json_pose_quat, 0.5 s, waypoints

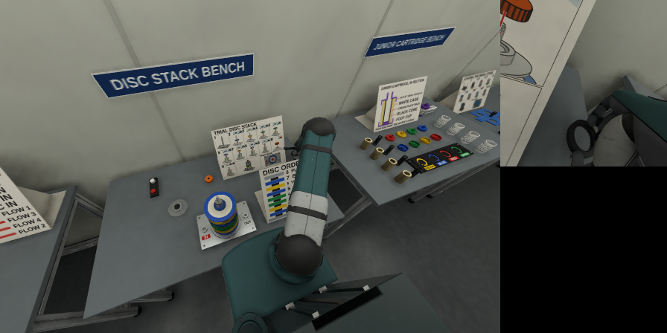R 609 -385 28, 1 -1 -100, 81 -59 1, 25, tips 16 19 107, 16 75 107, 6 44 66. Base. Camera 11 148 850, 58 -21 -79, -34 -94 0
{"arm": {"position": [0.609, -0.385, 0.028], "rotation": [0.004, 0.892, 0.452, 0.001], "gripper": 0.025, "thumb": [0.016, 0.019, 0.107], "index": [0.016, 0.075, 0.107], "middle": [0.006, 0.044, 0.066]}, "base": [0.000, 0.000, 0.000]}

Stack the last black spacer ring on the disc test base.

{"arm": {"position": [0.500, -0.425, 0.057], "rotation": [0.000, 0.926, 0.378, -0.001], "gripper": 0.011, "thumb": [0.016, 0.026, 0.105], "index": [0.017, 0.067, 0.105], "middle": [0.006, 0.045, 0.063]}, "base": [0.000, 0.000, -0.001]}
